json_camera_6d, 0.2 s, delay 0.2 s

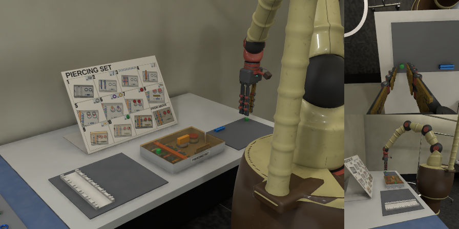R 318 -23 1547, -2 93 37, -74 24 -63, 30. Base. Camera 605, 2 -93 -37
{"arm": {"position": [0.318, -0.023, 1.547], "rotation": [0.675, 0.289, -0.679, -0.738, 0.239, -0.632], "gripper": 0.030}, "base": [0.000, 0.000, 0.000]}

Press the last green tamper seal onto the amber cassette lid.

{"arm": {"position": [0.317, -0.020, 1.547], "rotation": [0.675, 0.288, -0.679, -0.738, 0.240, -0.631], "gripper": 0.030}, "base": [0.000, 0.000, 0.000]}
